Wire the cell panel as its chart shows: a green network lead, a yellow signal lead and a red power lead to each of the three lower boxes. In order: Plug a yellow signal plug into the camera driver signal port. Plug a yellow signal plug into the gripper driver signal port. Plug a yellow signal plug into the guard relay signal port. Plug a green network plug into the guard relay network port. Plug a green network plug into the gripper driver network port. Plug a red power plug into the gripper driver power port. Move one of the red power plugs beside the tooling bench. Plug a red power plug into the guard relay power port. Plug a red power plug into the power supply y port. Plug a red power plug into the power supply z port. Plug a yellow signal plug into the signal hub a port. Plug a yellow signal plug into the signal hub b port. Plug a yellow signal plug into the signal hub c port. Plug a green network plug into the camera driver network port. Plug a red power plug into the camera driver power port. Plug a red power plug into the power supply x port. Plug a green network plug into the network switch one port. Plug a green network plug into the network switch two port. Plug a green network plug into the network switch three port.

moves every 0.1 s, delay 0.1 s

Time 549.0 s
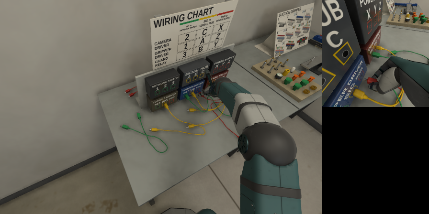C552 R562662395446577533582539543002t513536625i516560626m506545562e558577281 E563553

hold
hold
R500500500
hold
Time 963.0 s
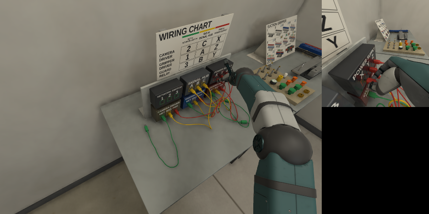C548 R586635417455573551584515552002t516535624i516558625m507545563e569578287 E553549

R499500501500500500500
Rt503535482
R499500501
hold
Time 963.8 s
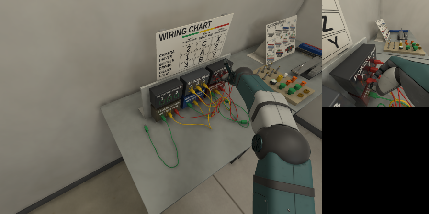C548 R585635417455573551584516552002t515535624i516558625m507545563e569578288 E553549

R498501501
hold
R499501501
R500500500
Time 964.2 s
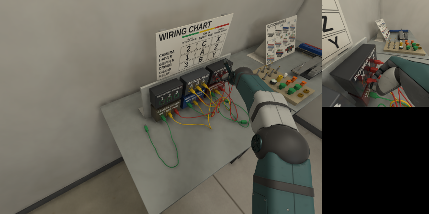C548 R585635418455573551584516552002t515535624i516559625m507545563e568579288 E553549

hold
hold
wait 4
R498501501
R498501501500500501500
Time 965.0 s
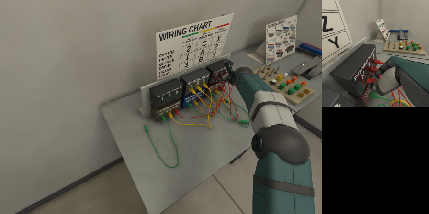C548 R585635417455573551584516552002t515535624i516559625m507545563e569579288 E553549

hold
R497501502500500501500
R497501502500500501500t506535482
R497501502500501501500
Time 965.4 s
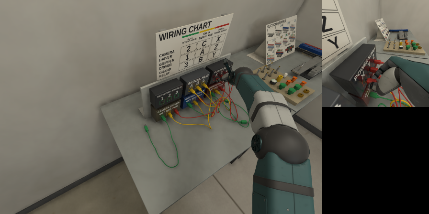C548 R585635418455573551584516551002t515535624i516559625m507545563e568579288 E553549

R497501503
R496501503500500501500
R496501503500500501500
R496501503
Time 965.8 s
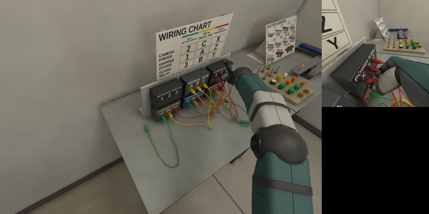C548 R585635418454572552584517551002t515535624i516559625m507545563e568579289 E553549

R496501504501501501500
R496500505
R496500505500500501500
R496501505500500501500
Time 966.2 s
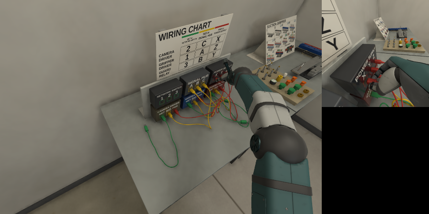C548 R584635419454571553585518550002t514535624i516559625m507545563e568580289 E553549

R496501504
R495501504501500501500
R495501505
R495500505
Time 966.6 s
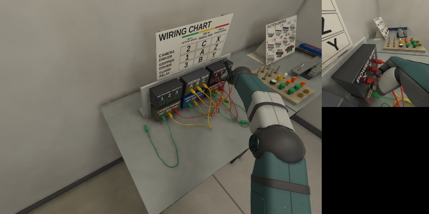C548 R584635419453571553585519549002t514535624i516559625m507545563e568581289 E553549

R494500506
R494500506
R494500507
R498501501500500500500
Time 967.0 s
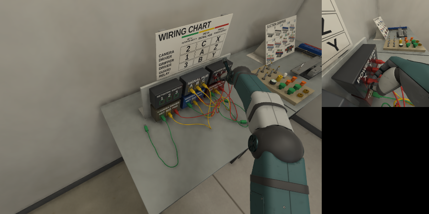C548 R584635420453571553585520549002t513535623i516559625m507545563e568581290 E553549

hold
Rt506536481
hold
hold
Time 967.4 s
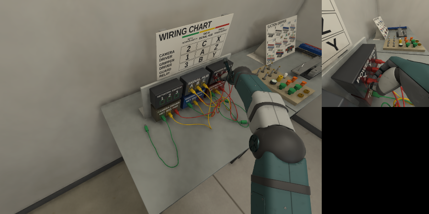C548 R584635419453571553585520549002t514535624i516559625m507545563e568580289 E553549

R498500502
R498500501
R498500500500499499500
R499500499
R499500498500499499500
R500500498500499499500
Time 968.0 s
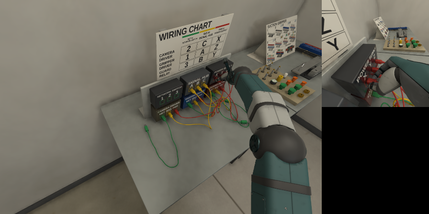C548 R584635419453571553585519549002t514535624i516559625m507545563e568580288 E553549

R501500497500499499500
R501500497500499499500
R502500497
R502499496500499499500
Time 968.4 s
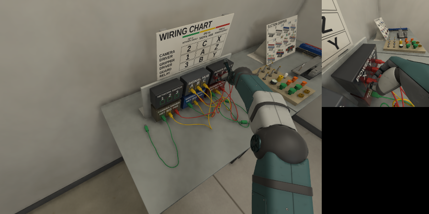C548 R585635418454572553585518550002t516535624i516559625m507545563e569579288 E553549

Rt503536481
R502499497
hold
hold
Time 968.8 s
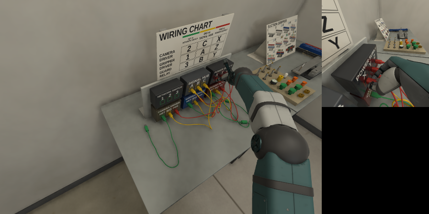C548 R585635418454572552585517551002t516535624i516559625m507545563e569579288 E553549

R501499499
R500499500t501528488i505472486
R500500500t500510497i501490497
R499500500t501499500i500501500
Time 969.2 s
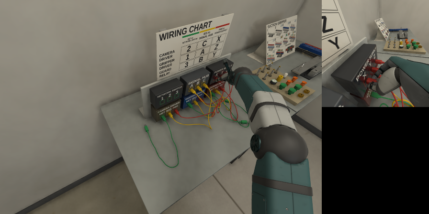C548 R585635418454572552584517551002t515535624i516559625m507545563e568579288 E553549

Rt501497500i500503500
Rt501496500i500504500
Rt500491500i500509500m500499505
Rt499493500i499508500m500499504
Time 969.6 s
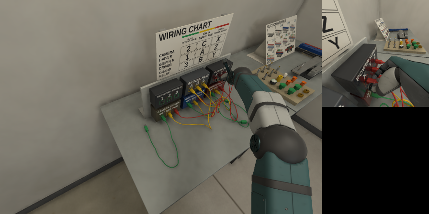C548 R584635418454572552584517551007t516531624i516562625m507545563e568579288 E553549

Rt499496500i499504500m500499507
R501499499m499499507
R504495496
R508490491499501500500m500500502
